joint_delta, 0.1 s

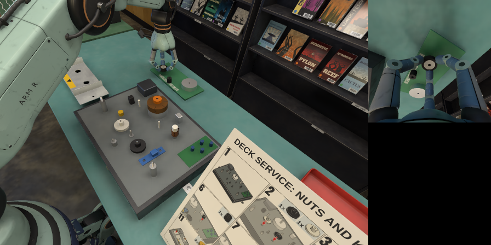R joints -24 47 53 -5 70 30, 584 265 840, 1 1 -100, 100 -8 1, 28, tips 0 -23 146, 19 11 146, -19 11 146. Torso joints 155. Base. Camera 138 -286 1295, 49 45 -75, 72 -69 6

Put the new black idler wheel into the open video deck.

R499491486500524499485t500506498i492495497m509495496 B500500500
